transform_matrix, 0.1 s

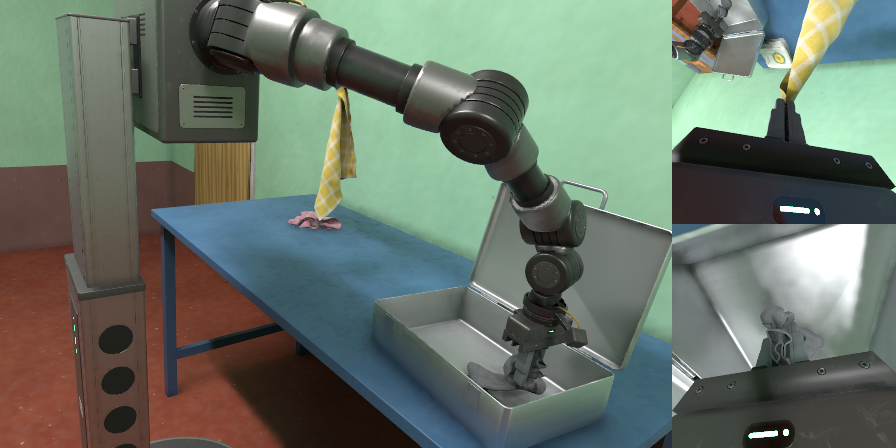R 470 -584 48, 0 6 -100, -100 10 1, 13. L 474 99 506, 46 -61 -65, 64 73 -24, 2. Base. Camera -268 -1038 541, 54 79 -29, 84 -54 8
right matrix: -0.097 -0.995 -0.002 0.470 -0.994 0.097 0.055 -0.584 -0.055 0.007 -0.998 0.048; gripper: 0.013
left matrix: -0.617 0.641 0.457 0.474 0.308 0.731 -0.609 0.099 -0.724 -0.235 -0.648 0.506; gripper: 0.002
base: 0.000 0.000 0.000

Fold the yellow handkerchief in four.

right matrix: -0.095 -0.995 0.000 0.474 -0.994 0.095 0.054 -0.596 -0.054 0.005 -0.999 0.039; gripper: 0.011
left matrix: -0.617 0.641 0.457 0.474 0.307 0.731 -0.609 0.099 -0.725 -0.235 -0.648 0.506; gripper: 0.005
